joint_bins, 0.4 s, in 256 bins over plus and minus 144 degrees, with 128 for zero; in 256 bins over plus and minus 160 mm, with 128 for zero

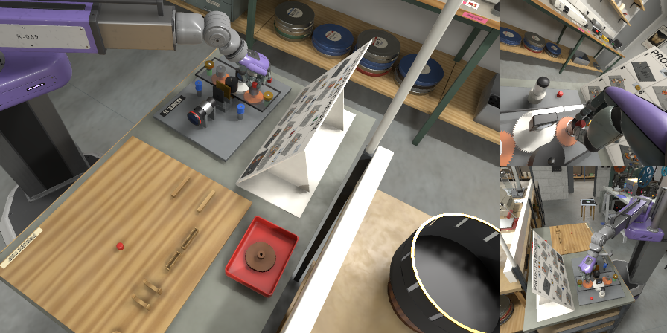R joints -58 88 147 5 -52 -8, 415 641 82, 0 0 -100, 43 90 0, 11, tips 16 35 122, 24 60 122, 6 62 124, -8 31 76, -18 32 67. Torso joints 662. Base. Camera 1033 111 842, -42 37 -83, 59 80 6

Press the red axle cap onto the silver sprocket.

128 128 128 128 128 128 52 128 125 128 128 131 129 128 130 128 127 128 129 127 128 129 128 128 128 128
